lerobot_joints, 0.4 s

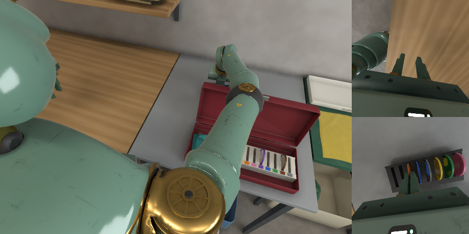R joints 93 24 -97 38 -111 71 -3, 725 -301 61, 31 0 -95, -1 -100 0, 3. L joints 84 64 -69 116 128 -122 0, 448 309 157, -1 0 -100, 100 -5 -1, 30. Torso joints 264. Base. Camera 9 -239 686, 61 12 -78, 20 -98 1
{"right_j1.pos": 92.8, "right_j2.pos": 24.1, "right_j3.pos": -97.0, "right_j4.pos": 38.5, "right_j5.pos": -111.4, "right_j6.pos": 71.2, "right_j7.pos": -2.7, "right_grip.pos": 3, "left_j1.pos": 83.5, "left_j2.pos": 64.0, "left_j3.pos": -68.5, "left_j4.pos": 115.9, "left_j5.pos": 128.5, "left_j6.pos": -122.3, "left_j7.pos": -0.3, "left_grip.pos": 27, "t1.pos": 264.1, "forward.pos": 0.0, "left.pos": 0.0, "turn_left.pos": 0.0}

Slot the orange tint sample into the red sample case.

{"right_j1.pos": 94.0, "right_j2.pos": 25.1, "right_j3.pos": -97.4, "right_j4.pos": 40.6, "right_j5.pos": -111.8, "right_j6.pos": 72.3, "right_j7.pos": -1.9, "right_grip.pos": 0, "left_j1.pos": 83.5, "left_j2.pos": 64.1, "left_j3.pos": -68.5, "left_j4.pos": 116.0, "left_j5.pos": 128.5, "left_j6.pos": -122.2, "left_j7.pos": -0.2, "left_grip.pos": 27, "t1.pos": 264.1, "forward.pos": 0.2, "left.pos": 0.2, "turn_left.pos": 0.0}
